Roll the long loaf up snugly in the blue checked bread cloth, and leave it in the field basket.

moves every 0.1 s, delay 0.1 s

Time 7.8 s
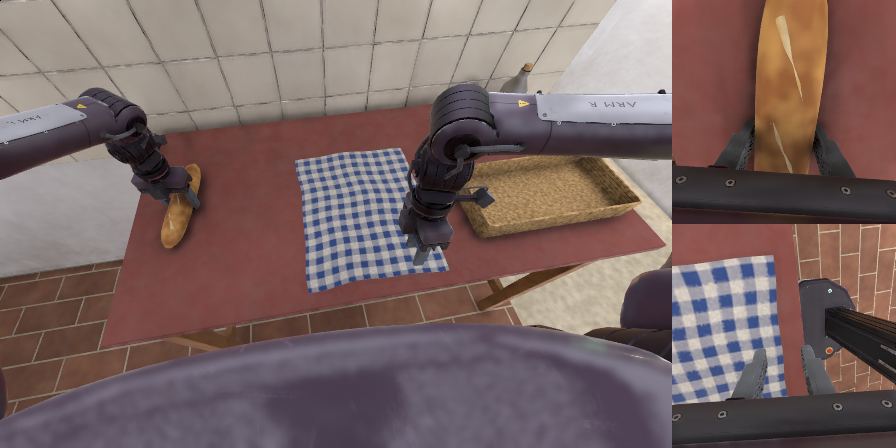C559 R538625309503598479512479403036e603539300 L393646355500600500600500503058e389544286

L512476495
L519470492500501500500
L528474488500508500500e499483496
L535483485500515500497
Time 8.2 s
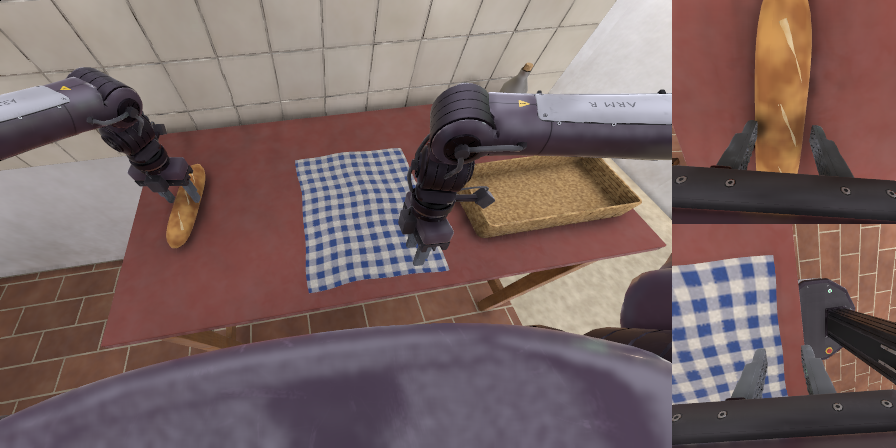C559 R538625309503598479512479403036e603539300 L399636353500600501600500501056e387539284

L529491488499514500500
L514497495499506499497
hold
L499500499500500500497
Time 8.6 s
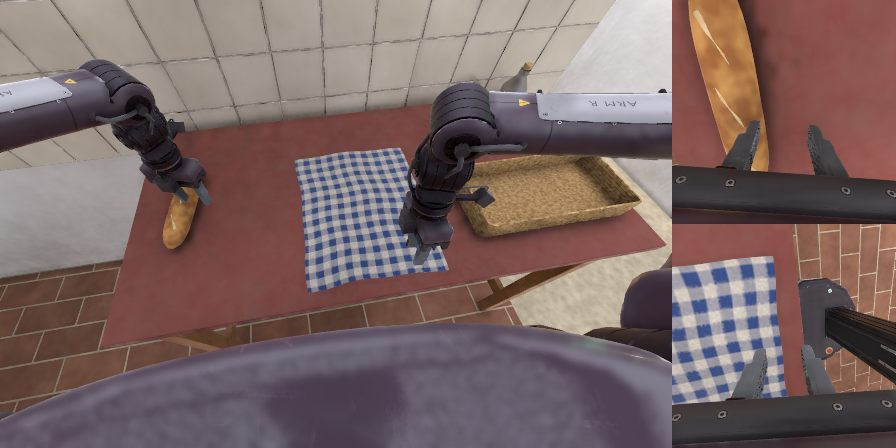C559 R538625309503598479512479403036e603539300 L409632349500600500599500486050e387535283

hold
L500499498500500500497
hold
L501499499500500500497
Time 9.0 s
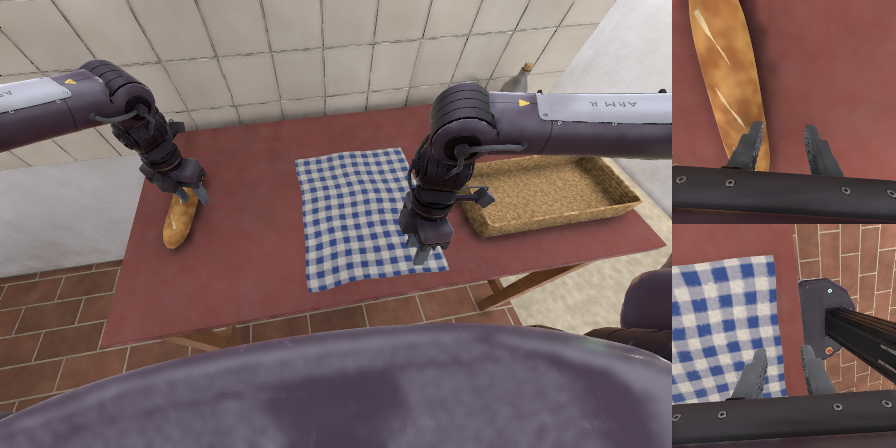C559 R538625309503598479512479403036e603539300 L409632349500600500599500486044e387535283

hold
L500499499500500500497
hold
L500499499500500500497
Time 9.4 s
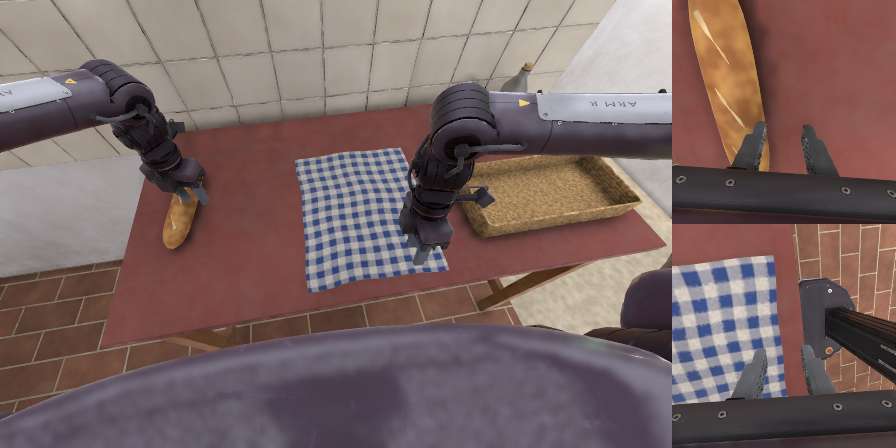C559 R538625309503598479512479403036e603539300 L409632349500600500599500486038e387535283

hold
L500500499500500500497
hold
L501499499501500500497
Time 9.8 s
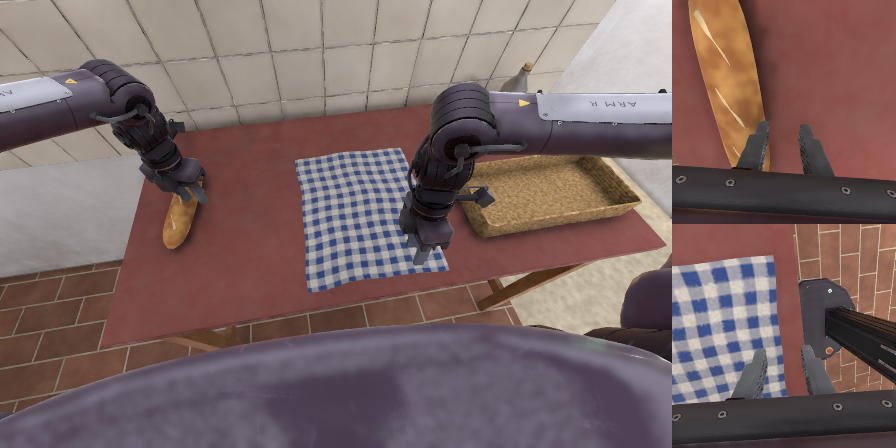C559 R538625309503598479512479403036e603539300 L408632349500600500599500486032e387535283

hold
L500499498500500500497
hold
L500499499500500500497
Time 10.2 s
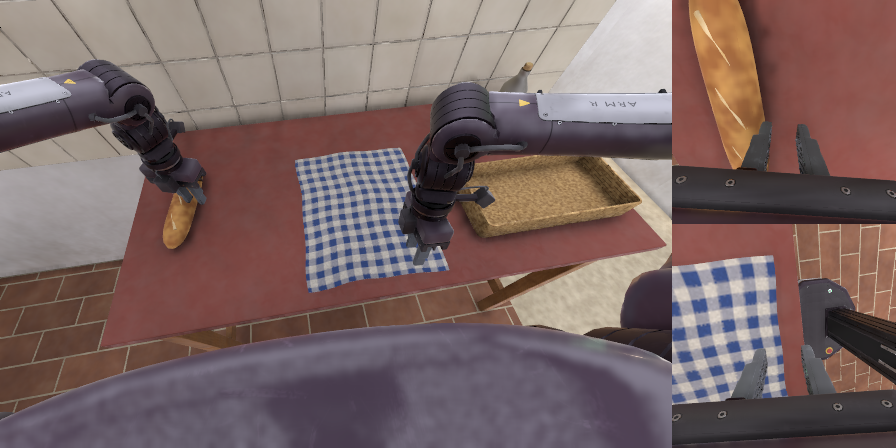C559 R538625309503598479512479403036e603539300 L409632349500600500599500486026e387535283

hold
L501499499500500500497
hold
L500500499500500500497
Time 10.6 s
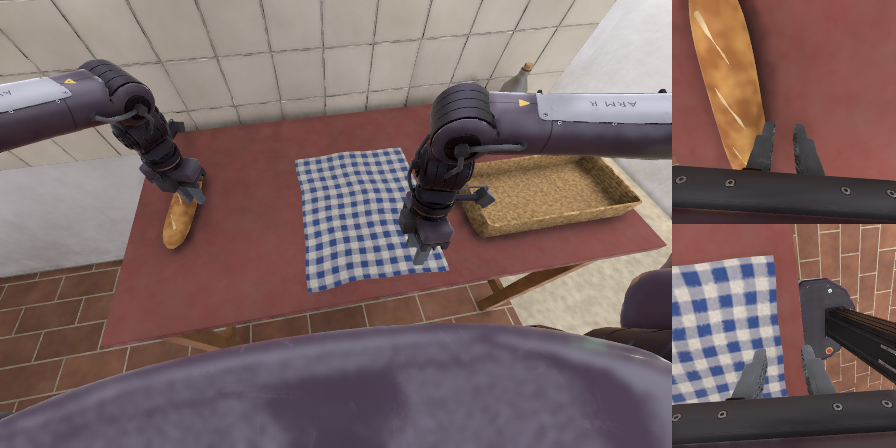C559 R538625309503598479512479403036e603539300 L409632349500600500599500486020e387535283

hold
L500499498500500500497
hold
L500499499500500500497
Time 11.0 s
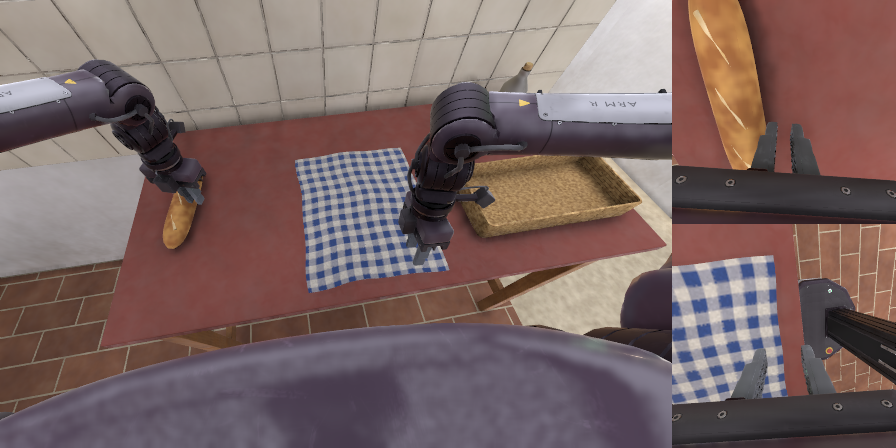C559 R538625309503598479512479403036e603539300 L409632349500600500599500486014e387535283

hold
L501499499500500500497
hold
L500499499500500500497
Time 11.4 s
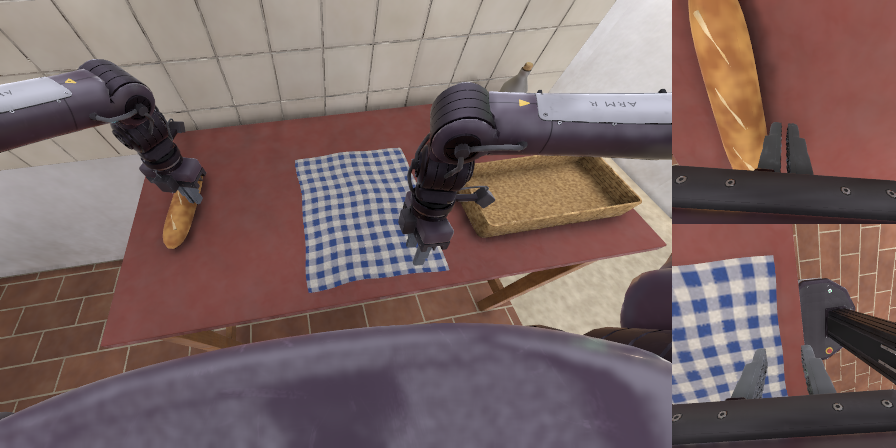C559 R538625309503598479512479403036e603539300 L409632349500600500599500486005e387535283

L497499500500499500540
L492497502500497500540
L484495505500493500540
L474492509500490501540
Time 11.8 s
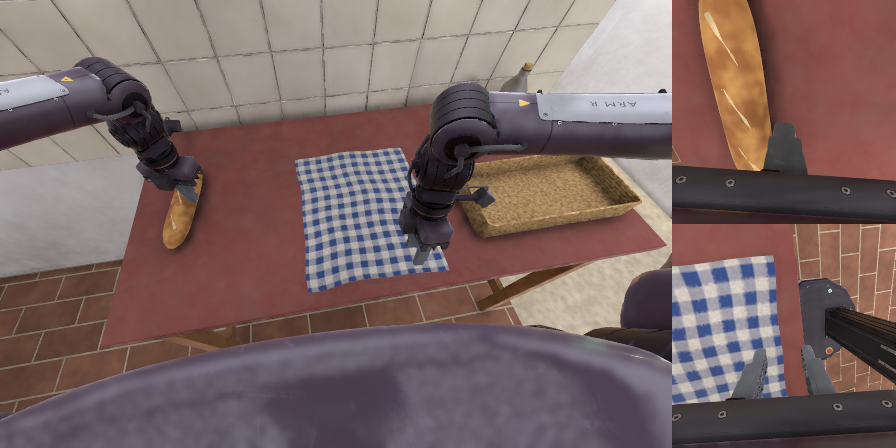C559 R538625309503598479512479403036e603539300 L406631350500600500599500489000e387535283

L472492509500489501540
L479493507500491500540
L487495504501495500540
L495497501501498500540
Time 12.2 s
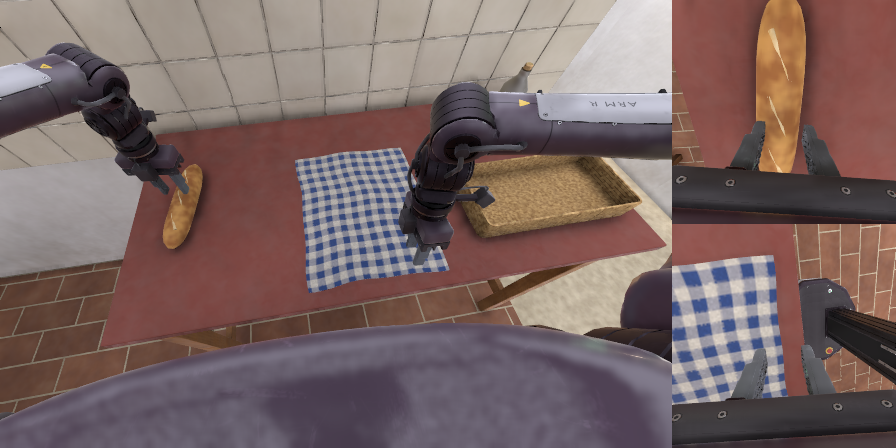C559 R538625309503598479512479403036e603539300 L396629354500600500600500503040e388536284

L499499499500499500540
L501499499500500500540
hold
hold
